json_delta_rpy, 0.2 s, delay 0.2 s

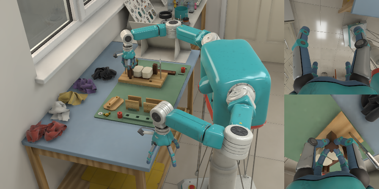R 515 -498 121, 0 0 -100, -38 -92 0, 16, tips 0 -16 121, 16 0 121, 0 13 121, -14 0 121. L 384 397 218, 0 0 -100, 51 -86 0, 126, tips 0 73 123, 73 0 123, 0 -73 123, -73 0 123. Base. Camera 460 1419 1224, -1 -82 -57, -100 5 -6

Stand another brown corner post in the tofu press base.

{"right": {"position": {"x": 0.4, "y": 0.9, "z": -1.7}, "rotation": {"roll": 0.0, "pitch": 0.0, "yaw": -0.5}, "grip": 0.01}}
